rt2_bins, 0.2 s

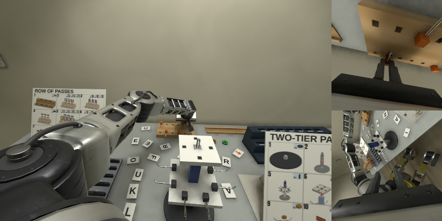R 304 -108 1132, -17 68 -71, 18 -68 -71, 36. L 644 500 814, 43 44 -79, -71 71 0, 13. Base. Head 48 29. Camera 101 68 1273, 58 65 -49, 74 -67 0

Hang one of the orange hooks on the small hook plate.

0 128 128 128 128 128 128 172 126 126 151 124 129 136 254 128 128 128 128 128
